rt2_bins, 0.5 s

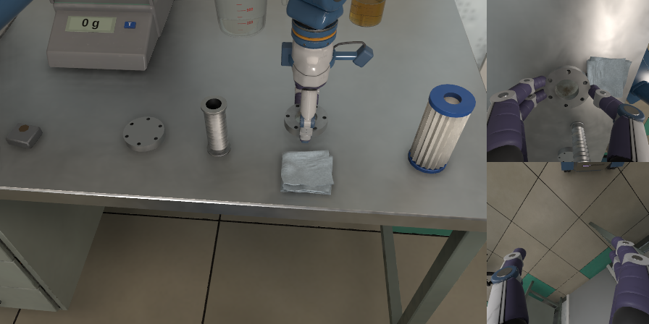R 660 -224 91, 0 0 -100, 0 100 0, 126, tips 0 -75 146, 12 74 147, -12 74 147. L 642 323 51, -1 -1 -100, -71 -70 1, 61, tips 0 39 145, 12 -39 147, -12 -39 147. Camera 252 -32 565, 38 52 -77, 78 -63 -4

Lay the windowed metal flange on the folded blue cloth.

0 128 128 128 128 128 128 0 128 128 128 128 128 128 128 128 128 149 149 108 128 129 127 161 128 128 128 128 128 128 128 128 128
